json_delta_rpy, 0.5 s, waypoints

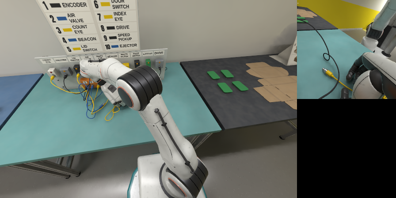R 512 213 856, 22 -30 -93, -81 -59 0, 12, tips 25 43 155, 25 91 157, 9 61 105, -14 57 94, -30 56 84. Base. Head -8 49. Camera 19 147 1410, 65 -9 -75, -14 -99 0

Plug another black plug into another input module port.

{"arm": {"position": {"x": -0.6, "y": 2.1, "z": -8.0}, "rotation": {"roll": -0.1, "pitch": 0.1, "yaw": -0.5}, "thumb": {"thumb_x": 0.0, "thumb_y": 0.1, "thumb_z": 0.0}, "index": {"index_x": -0.1, "index_y": -0.5, "index_z": -0.2}, "middle": {"middle_x": -0.1, "middle_y": 0.3, "middle_z": 0.4}, "ring": {"ring_x": -0.1, "ring_y": 0.0, "ring_z": 0.1}, "little": {"little_x": 0.2, "little_y": 0.4, "little_z": 0.1}}, "base": {"forward": 0.1, "left": 0.0, "turn_left": 0.0}, "head": {"pan": 0.1, "tilt": 0.0}}
